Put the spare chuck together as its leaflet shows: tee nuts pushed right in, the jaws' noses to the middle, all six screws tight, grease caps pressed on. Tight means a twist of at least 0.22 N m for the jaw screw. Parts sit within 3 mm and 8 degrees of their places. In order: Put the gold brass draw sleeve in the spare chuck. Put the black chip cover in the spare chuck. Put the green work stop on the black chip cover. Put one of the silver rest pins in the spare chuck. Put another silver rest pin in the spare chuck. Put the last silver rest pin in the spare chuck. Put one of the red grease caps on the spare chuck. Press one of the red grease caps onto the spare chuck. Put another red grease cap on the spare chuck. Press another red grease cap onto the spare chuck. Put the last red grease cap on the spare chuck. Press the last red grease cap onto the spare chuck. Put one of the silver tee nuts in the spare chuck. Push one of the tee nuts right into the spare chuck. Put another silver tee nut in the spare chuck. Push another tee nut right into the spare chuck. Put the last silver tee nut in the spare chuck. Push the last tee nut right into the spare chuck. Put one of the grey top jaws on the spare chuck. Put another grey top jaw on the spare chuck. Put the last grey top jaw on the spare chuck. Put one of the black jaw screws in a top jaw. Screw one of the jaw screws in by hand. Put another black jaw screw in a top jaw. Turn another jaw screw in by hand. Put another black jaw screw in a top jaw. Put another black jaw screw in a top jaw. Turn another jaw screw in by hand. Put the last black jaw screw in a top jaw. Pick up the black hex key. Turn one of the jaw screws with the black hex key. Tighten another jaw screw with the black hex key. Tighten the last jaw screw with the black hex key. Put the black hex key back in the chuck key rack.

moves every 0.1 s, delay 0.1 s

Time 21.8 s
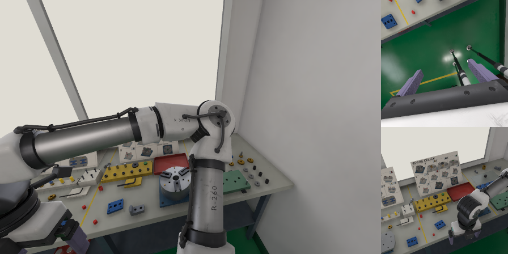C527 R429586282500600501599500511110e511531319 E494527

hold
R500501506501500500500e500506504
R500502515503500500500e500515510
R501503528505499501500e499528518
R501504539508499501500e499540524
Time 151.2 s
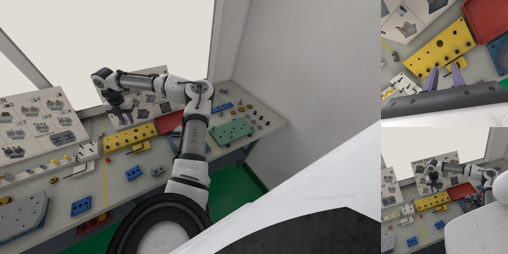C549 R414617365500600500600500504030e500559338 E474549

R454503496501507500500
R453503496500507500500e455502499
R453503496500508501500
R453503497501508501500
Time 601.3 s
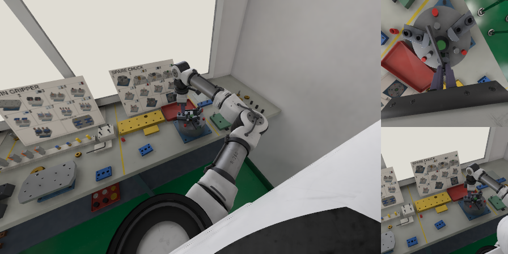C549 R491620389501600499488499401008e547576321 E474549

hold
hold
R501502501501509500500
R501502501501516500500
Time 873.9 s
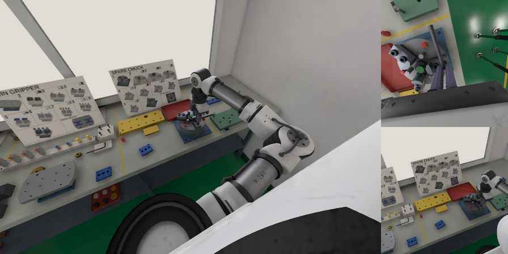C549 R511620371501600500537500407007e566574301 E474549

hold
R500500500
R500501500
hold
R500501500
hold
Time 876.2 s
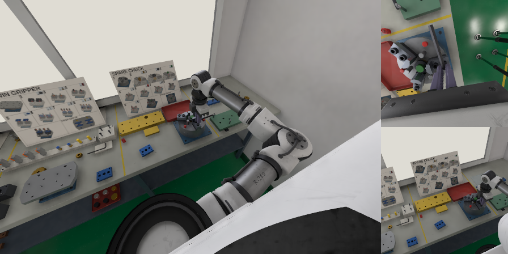C549 R511622372501600501541500409007e566575301 E474549

R499501500500502500500
R499501500500504500500
R500501500500504500500
R500501500500503500500
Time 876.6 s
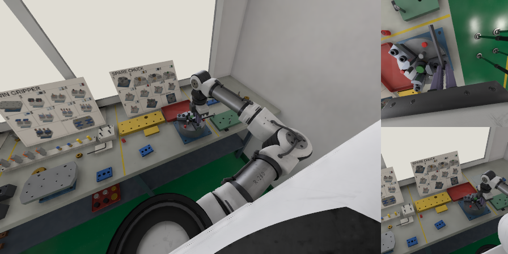C549 R511622371501600501538500407007e566576301 E474549

hold
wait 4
R500501500
R500502500
hold
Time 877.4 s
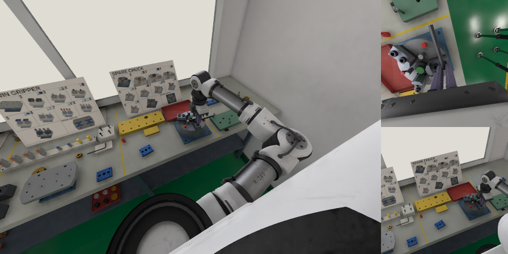C549 R511623371501600501536500407007e566576301 E474549

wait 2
R500501500500500500517
hold
R500500501
hold
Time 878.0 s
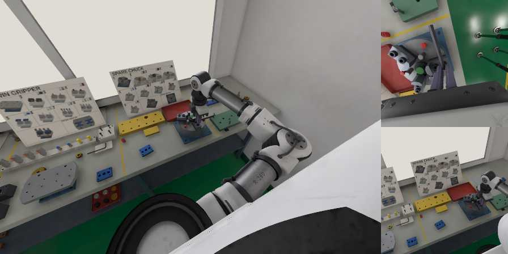C549 R511623372501600501536500407020e566576301 E474549

R500500500
hold
hold
hold
hold
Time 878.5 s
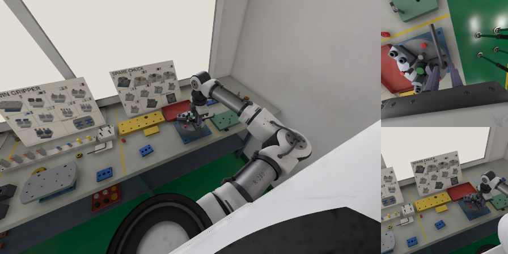C549 R511623372501600501536500407024e566576301 E474549

hold
Re499511501
Re497523503
Re495530504
Re493530504
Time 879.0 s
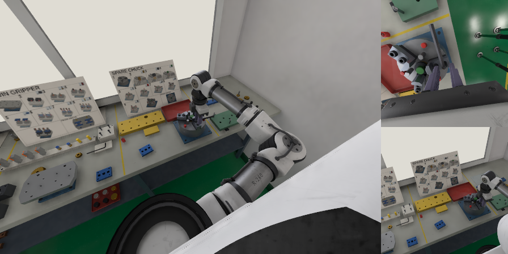C549 R511623372501600501536500407024e565584302 E474549

R500501500500500501500e493528504
R502500502499500504500
R506499503498500506500e501503497
R510498504498500504500
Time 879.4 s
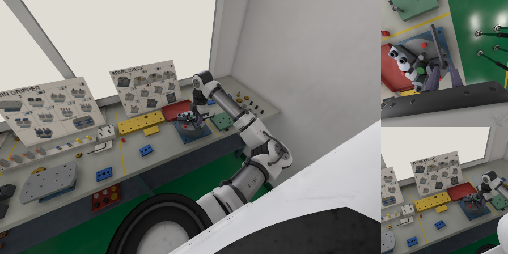C549 R512623372496600499536501407024e564591302 E474549

R512499505500500502500
R513500506505501502500
R513499506511501504500
R513499505515501506500
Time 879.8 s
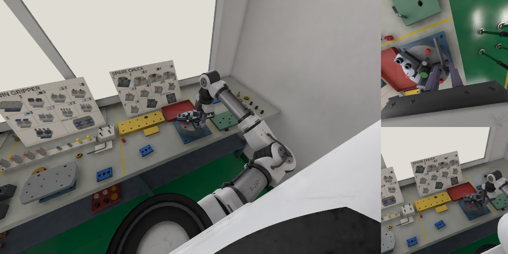C549 R517622374492599506535509407024e566593298 E474549

R512500505517501506500e513518470
R510500505517501506500
R508499505518501507500
R508499504518501507500
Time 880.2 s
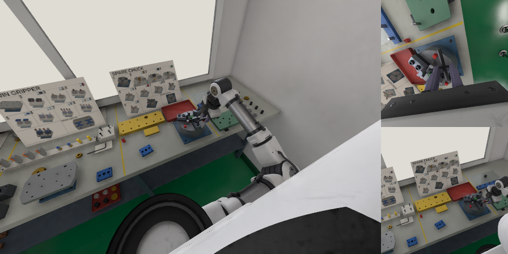C549 R522622377483594531532535412024e571602285 E474549

R507500504518502507500e503528468
R507500504518501507500
R506499503518501507500
R506499503517501507500
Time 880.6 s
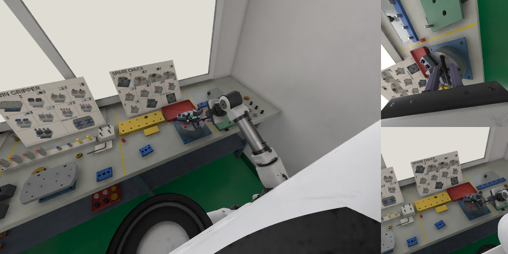C549 R525622378474578557525562426024e570614272 E474549

R505500503517501507500
R505500503517501507500e485533472
R504499502516501506500
R504499501514501505500
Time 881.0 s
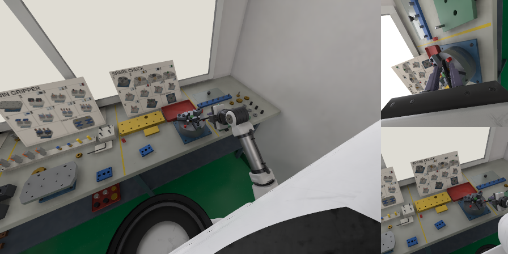C549 R527622379469562572518578440024e564629260 E474549

R503500501512501504500
R502500501509501503500
R501499501505501503500
hold
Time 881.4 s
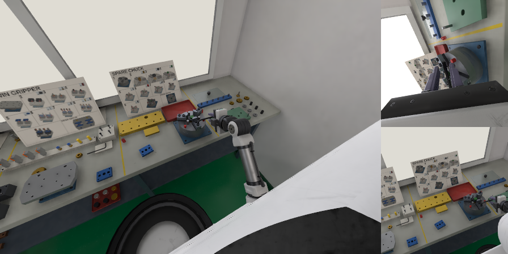C549 R528621380467550580513586451024e558637255 E474549

R500500500501500500500
hold
hold
R500503500499500501492
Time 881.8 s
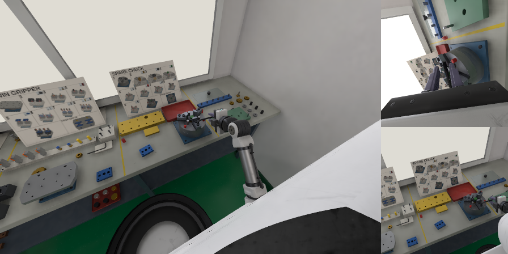C549 R528621380467550580513587452024e558637255 E474549

R501504499498499501489
R501503499
hold
hold
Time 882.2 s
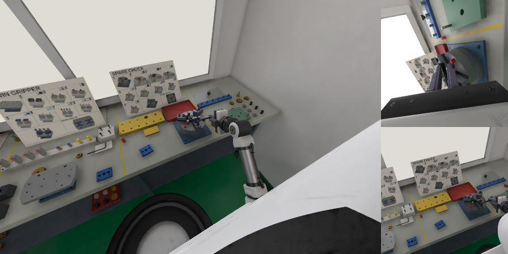C549 R528622380466551579513586451013e558637255 E474549

hold
hold
R500500500500500500487
hold
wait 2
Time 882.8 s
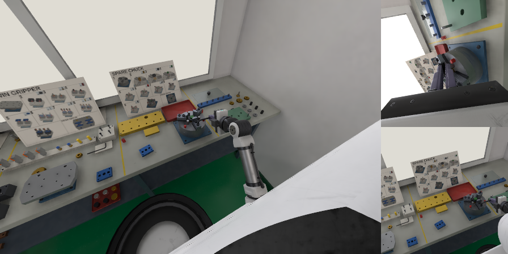C549 R528622380466550579514586451007e558637255 E474549

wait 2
R499498500500501499500
R499495500500501497500e505494501
R499493500501500497500
R499491500
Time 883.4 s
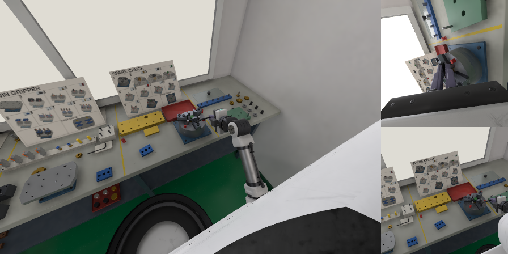C549 R528621379468551580516586451007e560635255 E474549

R499491500
R500490500
R500493500
hold
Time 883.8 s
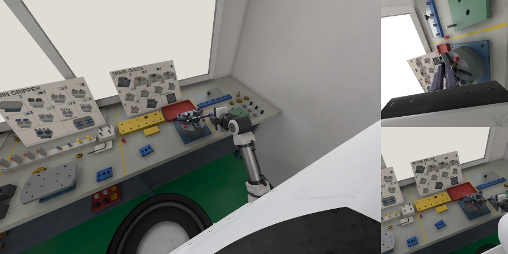C549 R527617379468551580516586452007e561634256 E474549

hold
hold
R500494500
R500487500
R498481501e510487507
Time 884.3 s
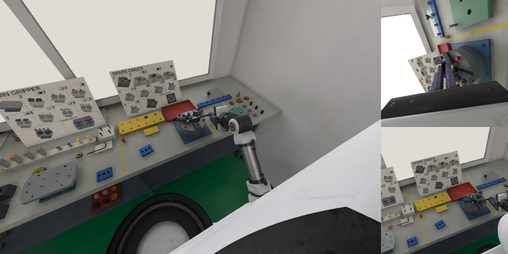C549 R527615379468551580516586452007e562632257 E474549

R494478502500499499500
R490481503501496495500
R486487503501492492500
R482491504501490490500
